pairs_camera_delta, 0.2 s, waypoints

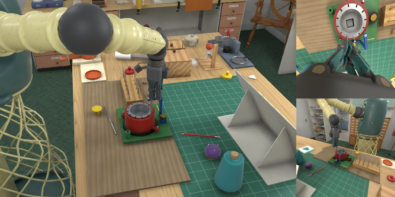R 31 -15 1238, 0 82 58, 29 -55 78, 2. Base. Camera 919, 0 -81 -58

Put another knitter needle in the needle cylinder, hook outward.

position x=-2 y=+0 z=+0 grip=-2 | base forward=+0 left=+0 turn_left=+0.0
